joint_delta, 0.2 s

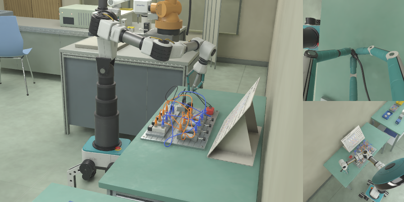R joints 78 21 -86 88 97 -86 94, 537 20 42, -30 16 -94, 83 -44 -34, 11, tips 0 -13 199, 10 6 199, -9 5 199. Torso joints 342. Base. Camera 683 -2142 787, -17 92 -36, 98 19 3

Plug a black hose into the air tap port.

R521503510504520481500489t500503499i493497498m508497498 B500500500
